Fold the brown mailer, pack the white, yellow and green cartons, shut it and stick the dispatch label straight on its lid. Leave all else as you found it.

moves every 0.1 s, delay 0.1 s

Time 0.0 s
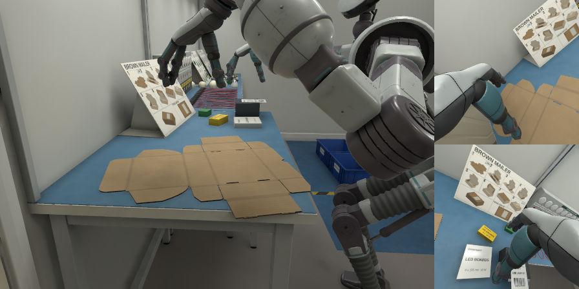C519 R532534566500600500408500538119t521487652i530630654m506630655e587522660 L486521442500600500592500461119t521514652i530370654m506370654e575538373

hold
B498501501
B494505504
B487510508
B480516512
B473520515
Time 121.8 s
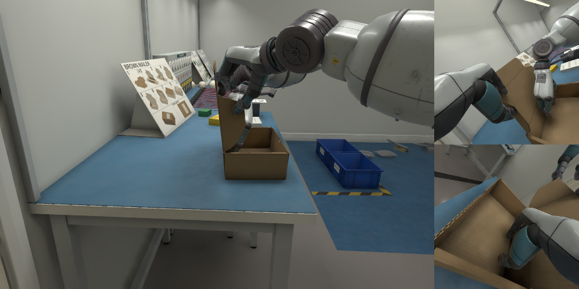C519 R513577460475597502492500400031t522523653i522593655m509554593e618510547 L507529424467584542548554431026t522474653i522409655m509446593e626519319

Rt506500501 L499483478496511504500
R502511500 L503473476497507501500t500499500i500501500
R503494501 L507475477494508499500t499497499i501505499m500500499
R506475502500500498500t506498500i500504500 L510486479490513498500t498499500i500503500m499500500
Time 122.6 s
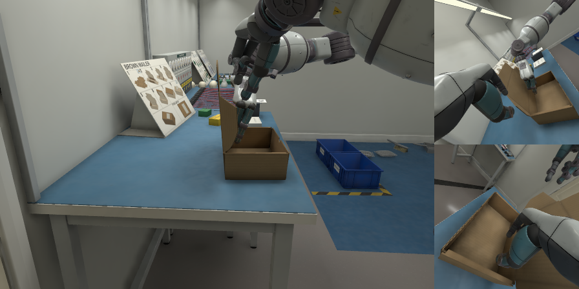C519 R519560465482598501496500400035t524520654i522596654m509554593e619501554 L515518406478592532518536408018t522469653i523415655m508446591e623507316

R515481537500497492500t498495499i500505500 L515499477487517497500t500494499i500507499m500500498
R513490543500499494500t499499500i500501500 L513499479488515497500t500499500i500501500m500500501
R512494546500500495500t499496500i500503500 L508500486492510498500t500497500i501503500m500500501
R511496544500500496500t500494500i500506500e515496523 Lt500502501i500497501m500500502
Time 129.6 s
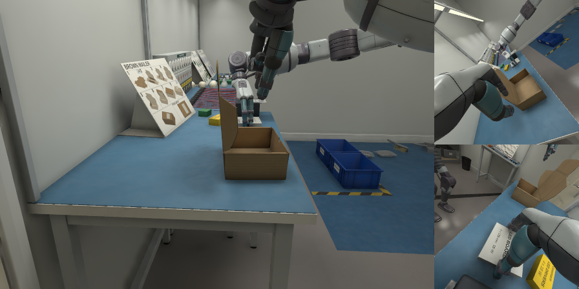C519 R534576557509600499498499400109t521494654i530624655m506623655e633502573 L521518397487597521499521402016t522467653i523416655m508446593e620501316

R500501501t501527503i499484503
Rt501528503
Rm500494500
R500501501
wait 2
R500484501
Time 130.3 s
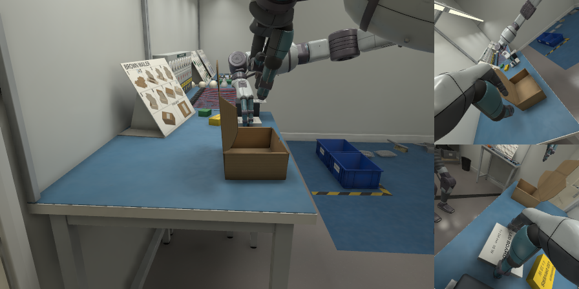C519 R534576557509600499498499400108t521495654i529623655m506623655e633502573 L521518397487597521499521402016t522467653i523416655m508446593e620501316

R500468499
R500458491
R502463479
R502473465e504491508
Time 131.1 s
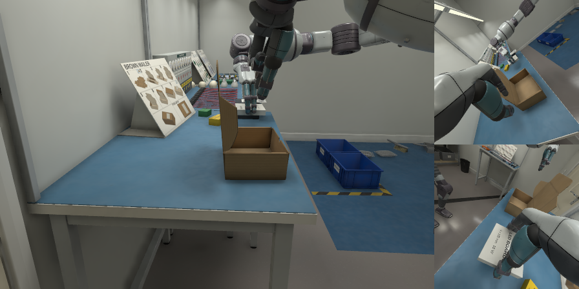C519 R535558537509600500498500400108t521494654i529623656m506622655e636496578 L521518397487597521499521402016t522467653i523416655m508446593e620501316

R503492444e493502493
R503493444t503528504e492502491
R503493444e490502489
R500493445499499500500e487502485
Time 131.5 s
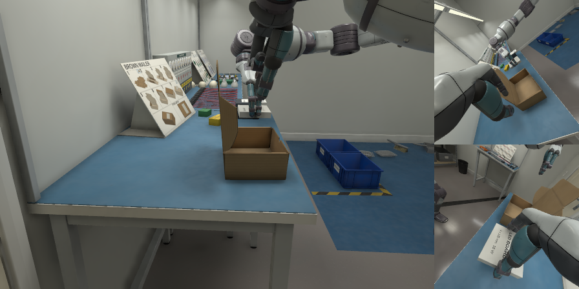C519 R536555514509600500498500400108t521493654i529622656m506622655e633496574 L521518397487597521499521402016t522467653i523416655m508446593e620501316

R498495445e484502481
R495497445e482502478
R493497444e481502474
R492500444e480503471
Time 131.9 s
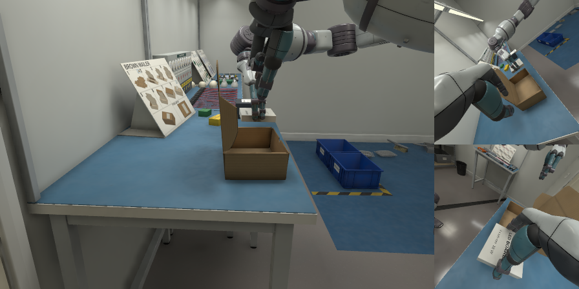C519 R535553492509600500499500400108t522493654i529622656m506622655e625497565 L521518397487597521499521402016t522467653i523416655m508446593e620501316

R491499445e479502469
R491500445e480502468
R491500445t501529504i500487503e480501466
R491499445e481500464
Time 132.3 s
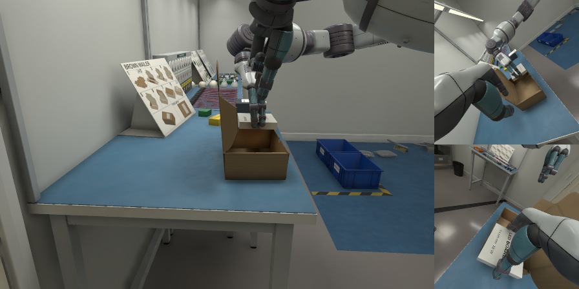C519 R531553469509600500499500400108t522493654i529622656m506622655e617498552 L521518397487597521499521402016t522467653i523416655m508446593e620501316

R492499448e483500465
R495499466e489500477
Re496500492
hold
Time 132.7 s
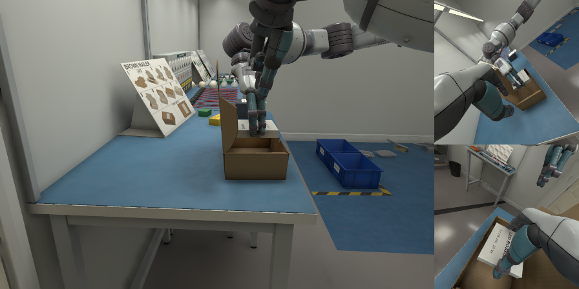C519 R528553451509600500499500400108t522494654i530623656m506623655e612498542 L521518397487597521499521402016t522467653i523416655m508446593e620501316

hold
hold
R498520499
R496540499
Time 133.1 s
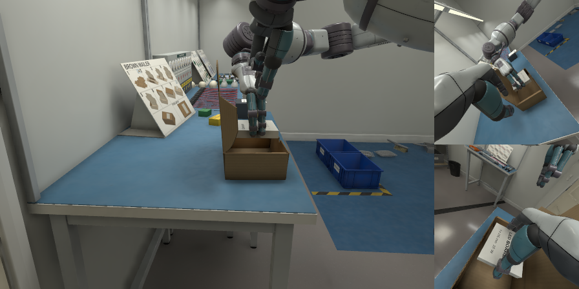C519 R528553452509600500499500400108t522494654i530623656m506623655e612499542 L521518398487597521499521402016t522467653i523416655m508446593e620501316

R498552500e501524489
R498544501e502517492
R500531500
R501519500t500521503i500489502m500495500
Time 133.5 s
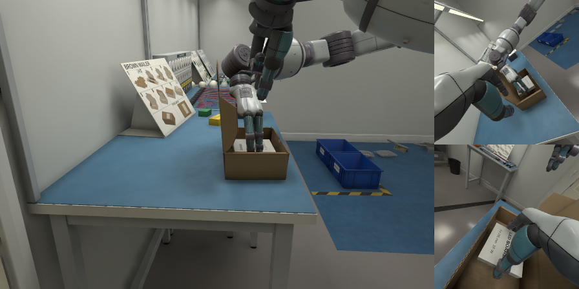C519 R527572452509600500499500400108t522494654i530623656m506623655e613507538 L521518397487597521499521402016t522467653i523416655m508446593e620501316

R501508500t500507502i500496501m500498500
Rt500499500i500500501m500500501
Ri500501500m500501500
Rt501500500i500501500m500501500
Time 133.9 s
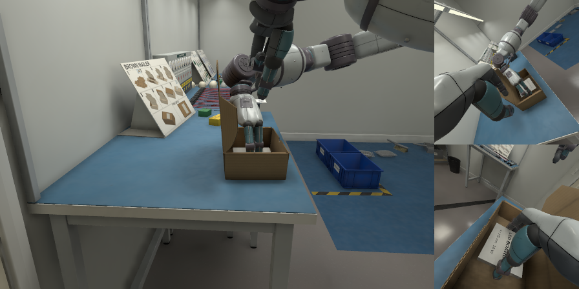C519 R527575452509600499499500400111t522492654i530624655m506623655e613508537 L521518397487597521499521402016t522467653i523416655m508446593e620501316

Ri500501500m500501500
Rt500499500i500502500m500502500
hold
hold
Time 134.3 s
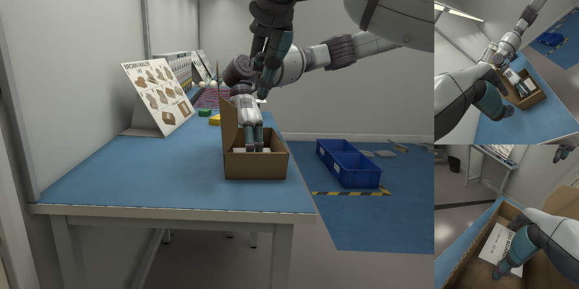C519 R527575452509600500499500400114t522491653i530626655m506626655e613508537 L521518397487597521499521402016t522467653i523416655m508446593e620501316

Ri500499500
Ri500498501
hold
hold
hold
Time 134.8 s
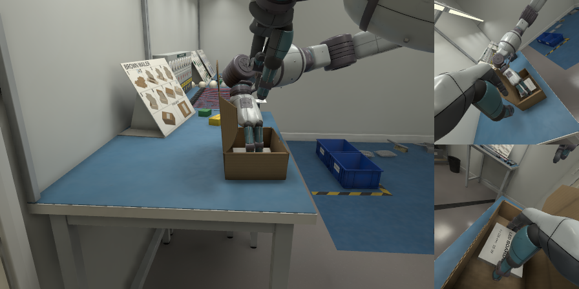C519 R527575452509600500499500400114t522491653i530625655m506626655e613508537 L521518397487597521499521402016t522467653i523416655m508446593e620501316

hold
Ri500499500
hold
Ri500499500
hold
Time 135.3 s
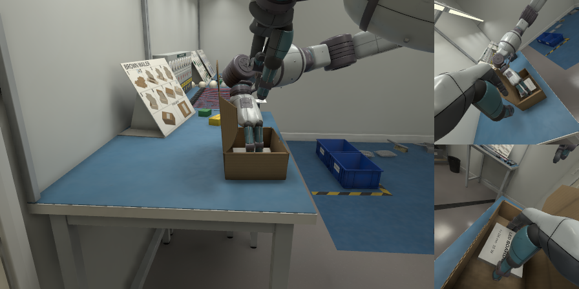C519 R527575452509600500499500400114t522491653i530624655m506626655e613508537 L521518397487597521499521402016t522467653i523416655m508446593e620501316

Ri500498501
hold
Ri500499500
Ri500499500
hold
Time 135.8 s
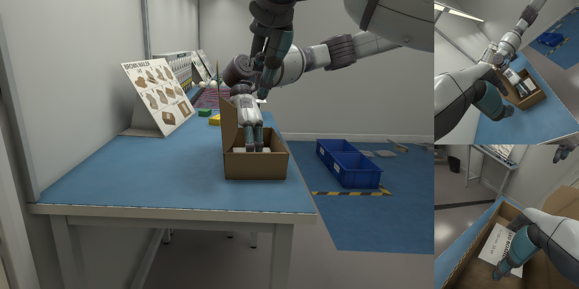C519 R527575452509600499499499400113t522490653i530622656m506626655e613508537 L521518397487597521499521402016t522467653i523416655m508446593e620501316

Rt500501500
hold
Rt500502500i500502499
hold
Rt500503500i500503499
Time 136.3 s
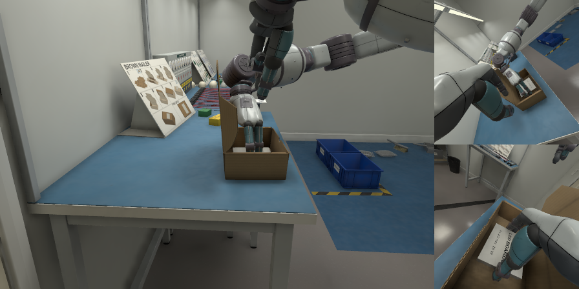C519 R527575452509600499499499400113t522490653i530622656m506626655e613508538 L521518397487597521499521402016t522467653i523416655m508446593e620501316

hold
Rt500503500i500504499
Rt501506501
Rt501508502
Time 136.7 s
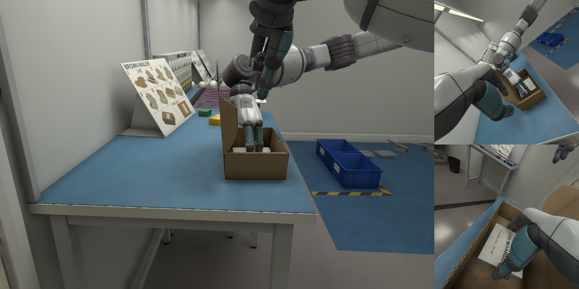C519 R527575452509600499499499400113t522492652i530624655m506626655e613508538 L521518397487597521499521402016t522467653i523416655m508446593e620501316

hold
hold
Rt500504500i500499500
Ri500498500
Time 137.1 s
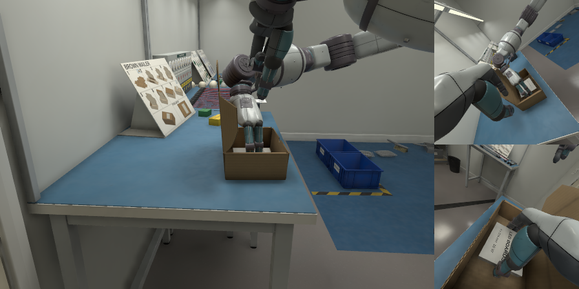C519 R527575452509600500499500400110t523496654i530627654m506626655e613508537 L521518397487597521499521402016t522467653i523416655m508446593e620501316

Ri500497500
Rt500504501i500496501m500499500
hold
Ri499495501
Ri499493502
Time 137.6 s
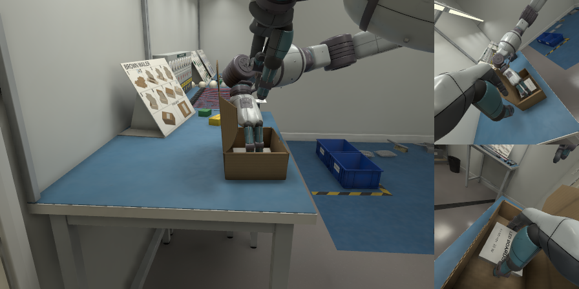C519 R527575452509600500499500400109t523496654i530625654m506626655e613508537 L521518397487597521499521402016t522467653i523416655m508446593e620501316

Ri499491502m500499500
Rt500504500i500489502
Ri500487502
Ri500487502
Rt501507502i500487503
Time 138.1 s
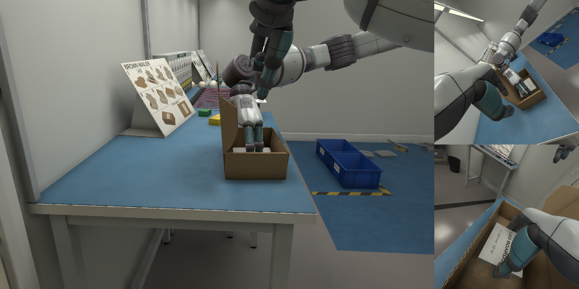C519 R527575452509600499499500400110t522493652i530621655m506626655e613508537 L521518397487597521499521402016t522467653i523416655m508446593e620501316

Rt501508502i500486503
Rt501508502
Rt501508501
Ri499487502
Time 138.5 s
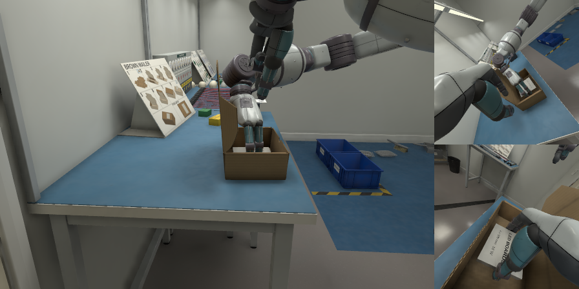C519 R527575452509600499499499400111t522490652i530618657m506626655e613508537 L521518397487597521499521402016t522467653i523416655m508446593e620501316

hold
Rt501510502
hold
Rt500510502
hold
hold
hold
hold
hold
hold
hold
hold
hold
hold
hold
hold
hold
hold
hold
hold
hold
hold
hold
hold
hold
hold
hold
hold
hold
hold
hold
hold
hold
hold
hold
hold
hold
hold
Rt500511502
hold
hold
hold
hold
hold
hold
hold
hold
hold
hold
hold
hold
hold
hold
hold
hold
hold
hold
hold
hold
Rt501510502
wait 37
Rt500511503i499486502m500495500
Rt501513503i499487502m500498500
Rt501506501i499491501m500503500
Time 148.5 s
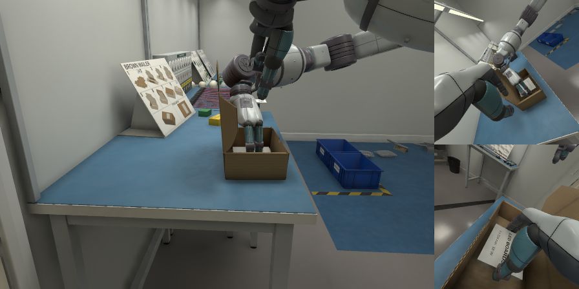C519 R527575452509600499499499400110t522490652i529618657m506623655e613508538 L521518397487597521499521402016t522467653i523416655m508446593e620501316

Rt501500500i500499501m500512498
Ri499500500m500513496
Ri500504499
Rt501500500i500506499
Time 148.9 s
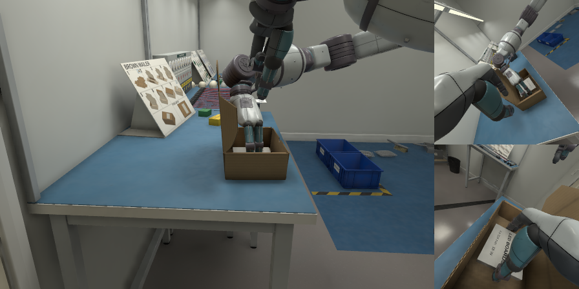C519 R527575452509600499499499400118t522489652i529620656m506635652e613508538 L521518397487597521499521402016t522467653i523416655m508446593e620501316

Ri500508497
Rt501501500i501514495
Rt500496498i501512495
hold
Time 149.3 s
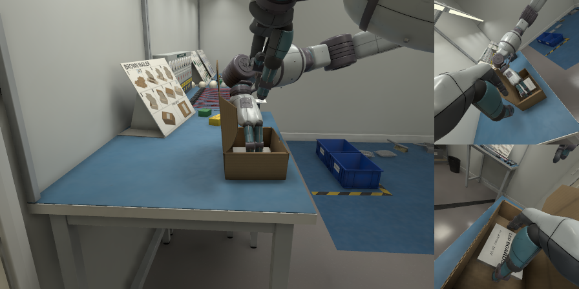C519 R527575452509600500499500400119t523489652i530632652m506637651e613508537 L521518397487597521499521402016t522467653i523416655m508446593e620501316

Rt499492497
Rt499493497
Rt499495498
hold
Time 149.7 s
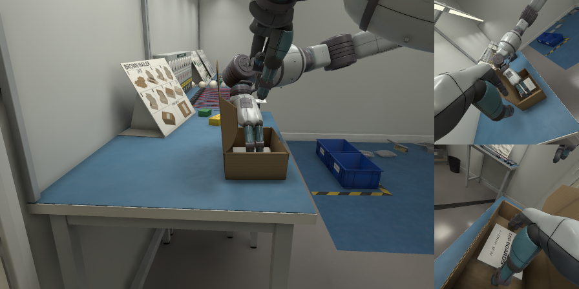C519 R527575452509600500499500400119t522480648i530637650m506637651e613508537 L521518397487597521499521402016t522467653i523416655m508446593e620501316

R500490500
R500476500
R500474500
hold
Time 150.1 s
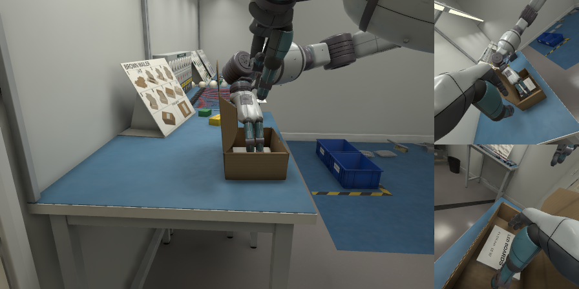C519 R527569452509600500499500400119t521479648i530637650m506637651e613505539 L521518397487597521499521402016t522467653i523416655m508446593e620501316

R500498500
hold
hold
R503480503e499489508
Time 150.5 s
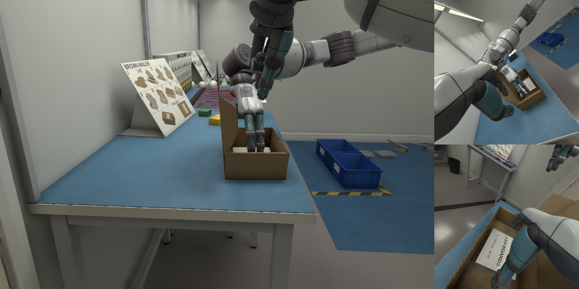C519 R527568452509600500499500400119t521479648i530637650m506637651e613505539 L521518397487597521499521402016t522467653i523416655m508446593e620501316

R506461508t500502501i500498501m500499501e501480518
R507460518500506500500t500503501i500496501m500499500
R508478526500513499500t500501501i500497502m500498501
R508491533499517499500t500501501i500499500m500499500
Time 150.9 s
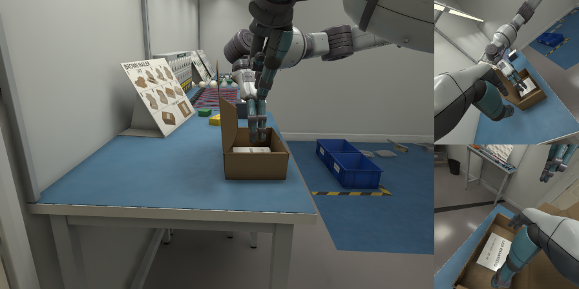C519 R530556457509600500494500400119t521481649i530634651m506636651e616499549 L521518397487597521499521402016t522467653i523416655m508446593e620501316

R507496536499519500500t500505502i500497501m500498501
R508500538500520500500t500501501i500497502m500499501e527496543
R508500539500520500500t500503502i500497502m500496503e528494541
R508500539499519500500t500503502i500496502m500495503e528494539
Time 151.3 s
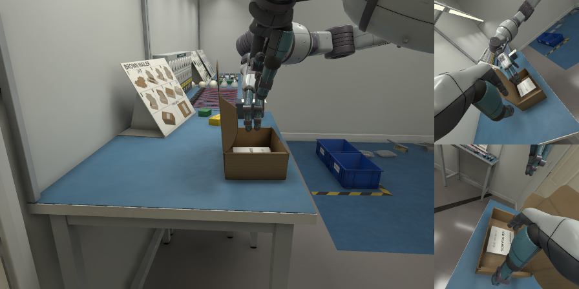C519 R532554471508600498467500406119t521483650i530632652m506634652e626497566 L521518398487597521499521402016t522467653i523416655m508446593e620501316

R508501539499519500500t500506502i500496501m500494501
R504501539500520500500i500499500m500498500
R500499539500520500500t500511503i500495502m500496501
R496501538500520500500t500501500i500497501m500497500
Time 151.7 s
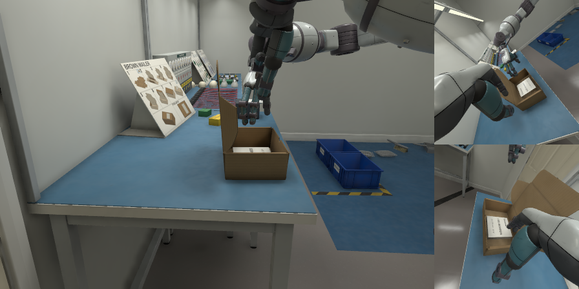C519 R535554487507600495442500418119t521489652i530628654m506629654e637495580 L521518397487597521499521402016t522467653i523416655m508446593e620501316

R492501537500519500500t500501500i500496500m500495500e518492518
R488501536500519500500t500501500i500497500m500496500
R486500536500520500500t500506501m500499500
R485502536500520500500t500502500i500499500m500499500
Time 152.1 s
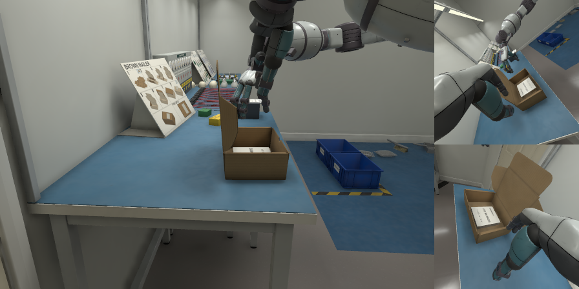C519 R531554502506600493422500437110t521492653i530623655m506623655e644493586 L521517397487597521499521402016t522467653i523416655m508446593e620501316

R484501536500520500500t500503500i500496500m500496500
R484500536501520500500t500502500m500495500
R485500536501520501500t500504500i500496500m500495500e506493507
R485500536501519501500t500501500i500499500m500499500
